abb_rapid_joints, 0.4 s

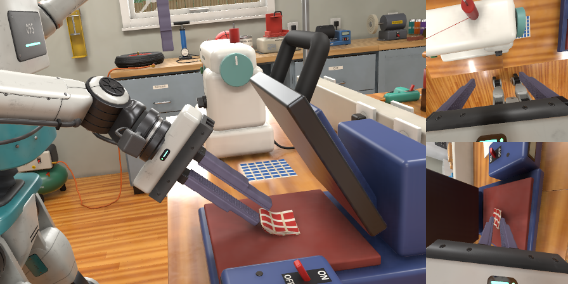R joints 103 84 -123 122 -151 48 -13, 530 -415 79, 76 -13 -64, -63 11 -77, 18. L joints 123 24 -96 89 -60 98 -114, 432 88 287, 0 0 -100, 0 -100 0, 128. Torso joints 371. Camera 433 -945 348, 8 95 -29, 99 -11 -9
T_ROB_R: MoveAbsJ [103.2,83.7,-122.8,122.1,-151.1,47.9,-13.0], vmax, fine, tool0;
T_ROB_R: g_MoveTo 18.2;
T_ROB_L: MoveAbsJ [123.0,24.4,-95.6,89.4,-60.0,98.4,-114.1], vmax, fine, tool0;
T_ROB_L: g_MoveTo 128.0;
Set_torso [371.4];

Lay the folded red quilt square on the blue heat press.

T_ROB_R: MoveAbsJ [107.6,91.7,-117.1,131.4,-136.5,58.0,-25.9], vmax, fine, tool0;
T_ROB_R: g_MoveTo 48.2;
